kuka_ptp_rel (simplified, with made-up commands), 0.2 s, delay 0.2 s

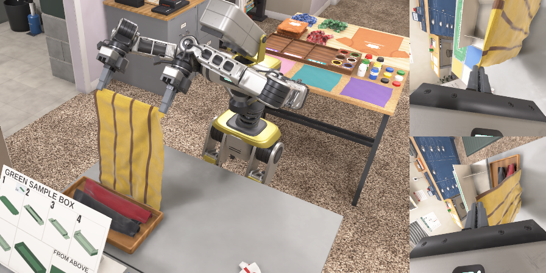R joints 107 56 -70 104 -102 89 -50, 522 -258 1247, 69 5 -73, -72 -8 -69, 2. L joints 118 9 -81 89 74 -99 -8, 496 -15 1248, 69 5 -72, -72 -8 -69, 2. Torso joints 433. Base. Camera 1328 688 1952, -67 -44 -59, -58 81 5

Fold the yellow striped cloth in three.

R: PTP_REL {A1 -0.28, A2 2.52, A3 0.55, A4 3.44, A5 2.81, A6 1.72, A7 1.06}
R: GRIP(2.9)
L: PTP_REL {A1 0.85, A2 -0.16, A3 -0.79, A4 2.49, A5 3.78, A6 -0.26, A7 3.51}
L: GRIP(3.5)
